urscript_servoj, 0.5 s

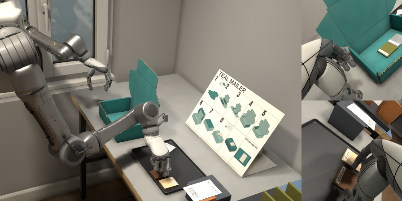R joints 17 5 -17 83 -28 -106 100, 563 -298 766, -1 -2 -100, 6 -100 2, 32, tips 14 18 127, 17 84 129, 7 47 79, -11 44 70. L joints 14 62 -49 129 23 -52 59, 492 240 863, -5 -17 -98, -97 26 0, 53, tips 13 -16 134, 25 -85 136, 6 -86 135, -11 -86 131. Torso joints 792. Base. Camera -51 -1369 1775, 40 77 -50, 91 -42 8
servoj([0.2954, 0.0840, -0.2992, 1.4453, -0.4831, -1.8586, 1.7430]) # right
rq_move(177) # right
set_thumb([0.014, 0.018, 0.127]) # right
set_index([0.017, 0.084, 0.129]) # right
set_middle([0.007, 0.047, 0.079]) # right
set_ring([-0.011, 0.044, 0.070]) # right
servoj([0.2419, 1.0876, -0.8600, 2.2482, 0.4034, -0.9146, 1.0267]) # left
rq_move(124) # left
set_thumb([0.013, -0.016, 0.134]) # left
set_index([0.025, -0.085, 0.136]) # left
set_middle([0.006, -0.086, 0.135]) # left
set_ring([-0.011, -0.086, 0.131]) # left
set_torso([0.792])
set_base([0.000, 0.000, 0.0000])

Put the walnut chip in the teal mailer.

servoj([0.2842, 0.0820, -0.3005, 1.4124, -0.4826, -1.8157, 1.7661]) # right
rq_move(180) # right
set_thumb([0.014, 0.018, 0.124]) # right
set_index([0.017, 0.084, 0.127]) # right
set_middle([0.007, 0.048, 0.080]) # right
set_ring([-0.011, 0.044, 0.072]) # right
rq_move(125) # left
set_thumb([0.013, -0.017, 0.134]) # left
set_middle([0.006, -0.085, 0.135]) # left
set_ring([-0.011, -0.085, 0.131]) # left
set_base([0.000, 0.000, -0.0004])
